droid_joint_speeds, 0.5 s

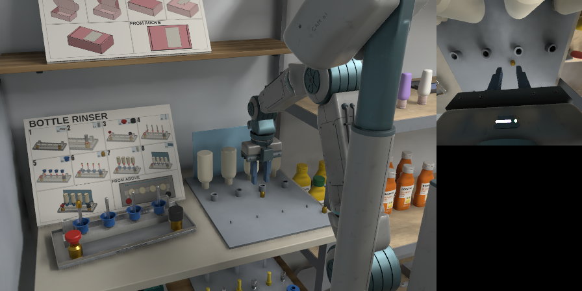R joints 0 18 -2 104 1 58 -2, 534 -11 71, 0 0 -100, 0 -100 0, 30. Torso joints 329. Base. Camera -457 497 633, 87 -33 -38, -35 -94 0

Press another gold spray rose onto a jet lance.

[0.02, 0.01, -0.01, 0.01, 0.00, -0.01, -0.03, 0.73, 0.000, 0.000, 0.000, 0.000]
